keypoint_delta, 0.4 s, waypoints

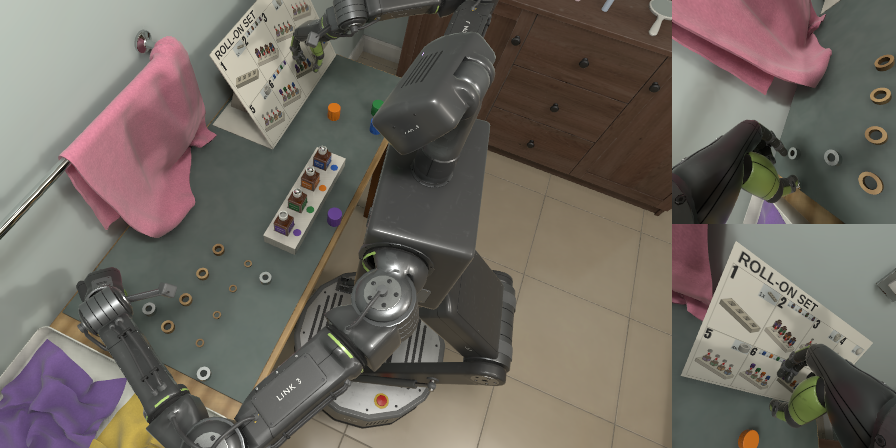R -19 853 952, 0 100 -1, -77 1 64, 33, tips 15 23 124, 23 71 125, 6 71 125, -10 41 66, -21 39 60. L -393 952 337, -19 98 -9, 43 0 -90, 18, tips 15 -24 125, 15 -70 126, 7 -43 74, -10 -40 66, -21 -39 60. Base. Camera 1836, 5 87 49, 100 -6 0

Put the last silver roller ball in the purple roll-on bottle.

R500500500502501497495501503t500500500i500500500m500500501r500500500l500499500 L456559473498501504502501495t500500500i500500500m500500500r500500500l501500499 B500500500
